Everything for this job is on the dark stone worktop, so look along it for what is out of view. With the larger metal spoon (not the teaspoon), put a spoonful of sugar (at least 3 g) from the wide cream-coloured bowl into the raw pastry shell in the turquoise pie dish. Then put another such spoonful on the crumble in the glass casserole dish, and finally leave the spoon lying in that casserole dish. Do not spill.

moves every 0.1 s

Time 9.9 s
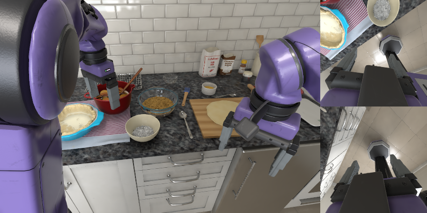C536 R541576307501600501579500438094e572522229 L449574360499600500579501438094e466508278

hold
L502501500
L504502501500499500500
L508505503501498500500
L512508505502496499500
L518511507502495499500
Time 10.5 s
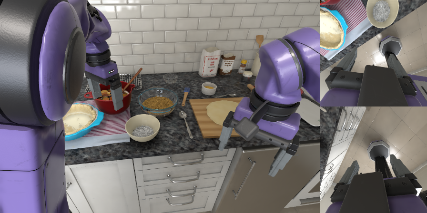C536 R541576307501600501579500439094e572522229 L451576360499600501580501440094e467509278

L522514508502494499500
L527517510503493499500
L530519511503493498500
L532520513504492498500
L533522515504491498500
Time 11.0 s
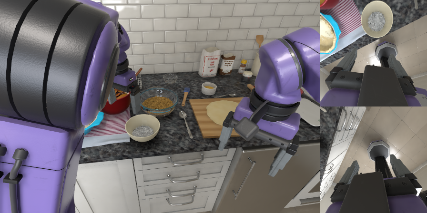C536 R541576307501600501579500439094e572522229 L464584365502600506587501450094e473511281

L534524516504491498500e521511510
L535524516504491498500
L535524516504491498500
L535523516505490498500e512509511
L534523515505490498500e505506511
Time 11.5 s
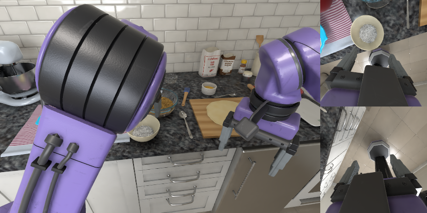C536 R541576307501600501579500439094e572522229 L480595372503599512593502464094e482516286

L533521513504491498500e502504511
L531519512504492498500e503505511
L529517511504493498500e504505510
L526515509503494498500e502505510
L521512507503495498500e499503509
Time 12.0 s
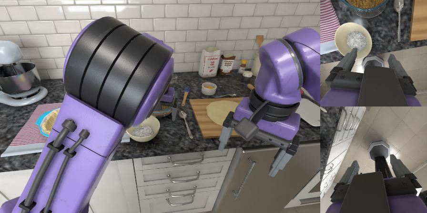C536 R541576307501600501579500439094e572522229 L494604377503598518597501476094e484519291

L515509506502496499500e499503507
L510506505502497499500
L506503503
hold
hold
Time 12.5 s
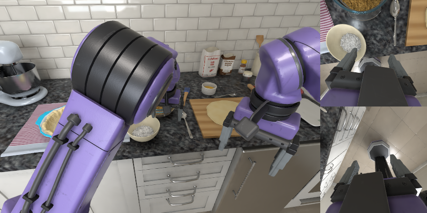C536 R541576307501600501579500439094e572522229 L500607380504598520598500481094e484520293

hold
L500500499
L502502500500499500500
L505504500500498500493
L510507502501496500500e504503503
L515510503501495500493e503504506
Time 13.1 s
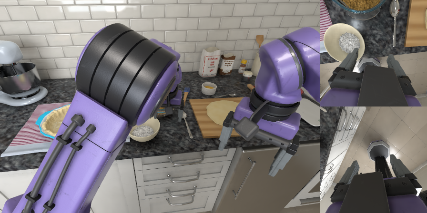C536 R541576307501600501579500439094e572522229 L501609380503598521599500483087e485521294

L520512504502494500500e504506508
L523514505502493500492e506509509
L526516506503492500500e507511510
L527517506503491500492e508512511
L528517507503490500500e511515511
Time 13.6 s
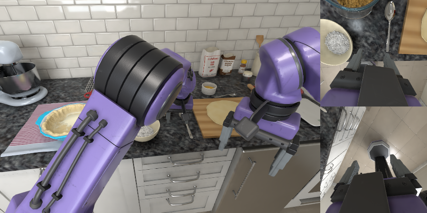C536 R541576307501600501579500439094e572522229 L512615382500597524600501495064e488525298

L528517507502490500493e512516512
L526517506502491500500e511517512
L525517505502492499495e510516510
L522515504503493499500e508514509
L519512503502494500500e506512508
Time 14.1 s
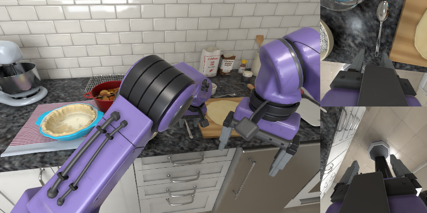C536 R541576307501600501579500439094e572522229 L525624385496596527599501510052e493533303

L514508503502496500500
L510505502501497500500
L505503501
L502500500500499499497
L500500500500500499497
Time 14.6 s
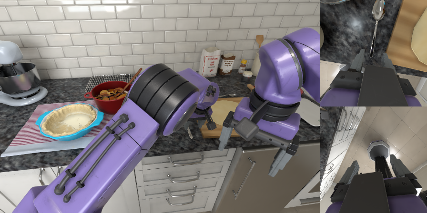C536 R541576307501600501579500439094e572522229 L529626385495596528599501515049e495536305

hold
hold
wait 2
L500500500
L499502501
L499504502499500500496
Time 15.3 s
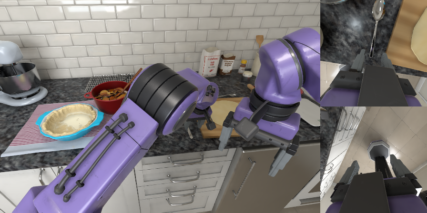C536 R541576307501600501579500439094e572522229 L529627386496596528599500515047e495536305

L498505502
L499505503498500500500
L499505503
L500505503498499500495
L499506502
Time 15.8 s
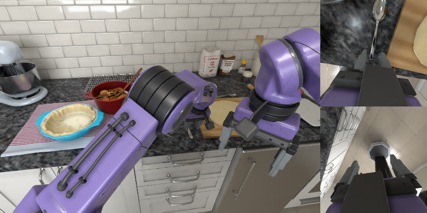C536 R541576307501600501579500439094e572522229 L528629387495597525599501516040e495538308

L499505503498500500497
L499505503498500499500
L499505503
L499506503
L500505503499500500495
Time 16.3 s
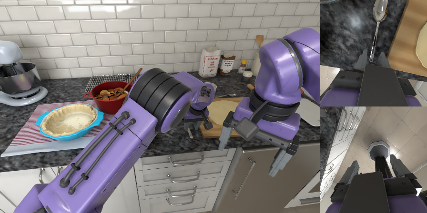C536 R541576307501600501579500439094e572522229 L528632388496597523599500516032e494540311

L500505503498500500500
L499505503
L499506503498500500500
L499506503498499499500
L499505502498499499500
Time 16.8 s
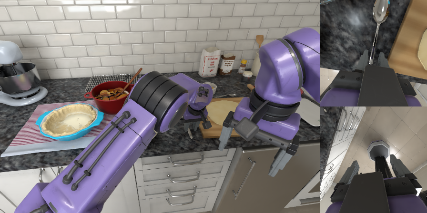C536 R541576307501600501579500439094e572522229 L528634390496598520599500516032e493543314

L499504502499500500497
L500504502499500500497
L500504502
L500504502
L499503502
